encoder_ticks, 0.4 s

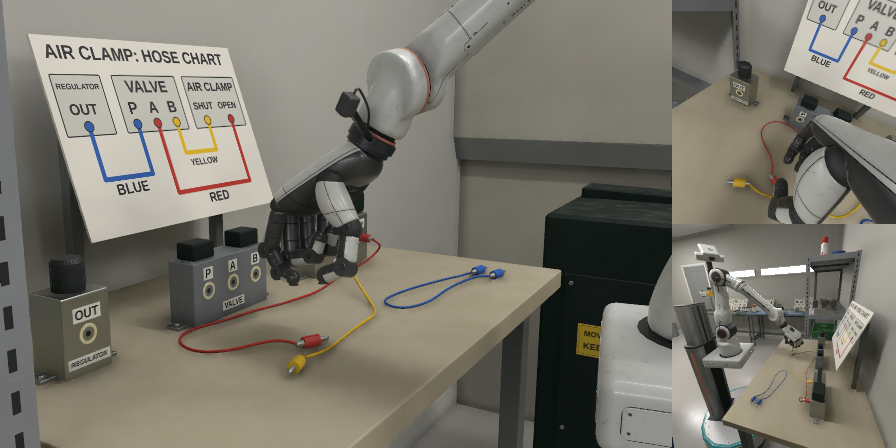R joints -1 0 131 11 23 -2, 544 71 85, -10 28 -95, 96 -21 -17, 14, tips 24 41 154, 24 92 157, 9 61 105, -14 57 94, -31 56 85. Torso joints 497. Base. Camera 190 891 338, 35 -92 -19, -93 -36 0
2040,2051,3536,2178,2305,2030,14,24,41,154,24,92,157,9,61,105,-14,57,94,-31,56,85,497,0,0,2048

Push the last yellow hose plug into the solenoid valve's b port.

2014,2060,3580,2510,2233,1673,13,24,42,154,24,91,156,9,62,105,-14,57,93,-30,56,85,497,0,0,2048
